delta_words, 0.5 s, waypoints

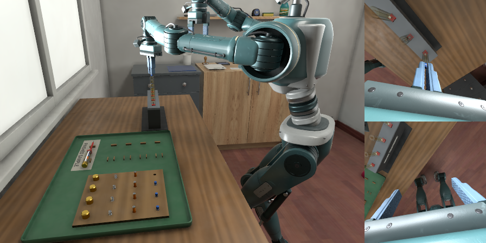R 71 111 1210, 0 100 0, 55 0 84, 110. L -144 246 1232, 0 100 0, -67 0 74, 6. Base. Camera 442, 0 38 93, 100 0 0

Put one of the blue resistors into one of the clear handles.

L left 1 down 9 near 2 close 6 B500500500
